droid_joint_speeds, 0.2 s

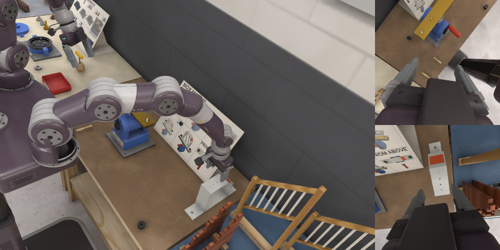R joints 26 60 13 62 9 35 -35, 569 -413 215, 20 0 -98, 3 -100 0, 69. L joints 32 0 26 120 39 43 -125, 344 251 386, 20 -38 -90, -88 -47 1, 94. Torso joints 936. Base. Camera -112 -826 1113, 55 50 -67, 77 -61 18

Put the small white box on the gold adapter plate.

[-0.01, 0.35, -0.15, -0.38, -0.04, 0.17, 0.05, 0.10, 0.02, -0.01, 0.00, 0.01, 0.00, 0.01, -0.03, 0.00, 0.000, 0.000, 0.000, 0.00]
